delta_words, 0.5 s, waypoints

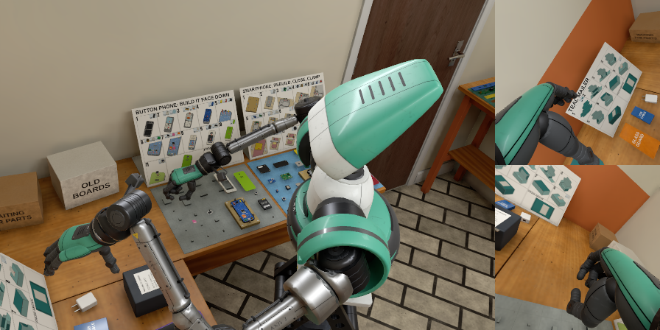R -121 1147 1141, -24 95 -19, -92 -29 -27, 7, tips 18 32 107, 18 63 108, 6 43 74, -10 40 66, -21 39 60. L -243 805 601, 0 100 0, 100 0 -9, 96, tips 15 12 123, 21 -106 124, 4 -106 125, -13 -107 122, -28 -104 102. Base. Camera 2098, 7 64 76, 99 -11 0

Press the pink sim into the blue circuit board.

R right 57 down 25 away 25 tipaway 2 ccw 8 tipright 16 open 1t500500500i500500499m500500500r500500500l500500500 L right 0 B500500500
